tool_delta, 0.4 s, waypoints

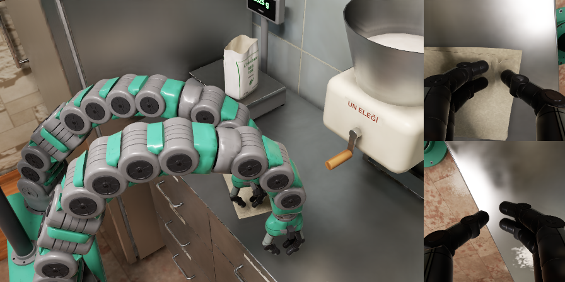R 120 982 671, 0 100 0, 96 0 29, 12, tips 0 -15 145, 12 14 147, -12 13 146. L 44 1029 873, 0 100 0, -97 0 -24, 14, tips 0 16 145, 12 -15 146, -12 -15 147. Camera 1966, -4 66 75, 100 6 0

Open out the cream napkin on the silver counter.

R500500500500500500501t500500500i500500500m500500500 L500500505500500500497t500499500i500501500m500501500
